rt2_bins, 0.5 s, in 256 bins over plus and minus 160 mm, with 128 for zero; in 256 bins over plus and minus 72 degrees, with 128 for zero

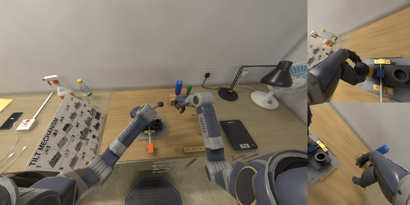R 524 -200 185, 0 0 -100, 96 28 0, 37, tips 15 21 124, 24 73 125, 6 73 125, -10 41 66, -21 39 60. L 497 49 142, 0 0 -100, -85 -53 0, 41, tips 15 -18 125, 24 -75 126, 7 -74 126, -10 -41 66, -22 -39 59. Base. Head -4 50. Camera 111 -6 759, 64 -5 -77, -7 -100 0

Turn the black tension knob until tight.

0 128 128 128 128 128 128 155 128 128 128 128 128 128 128 128 128 128 128 128 128 128 128 128 128 128 128 128 94 194 130 109 122 127 140 125 127 138 124 128 128 124 129 127 125 128 128 128 128 128
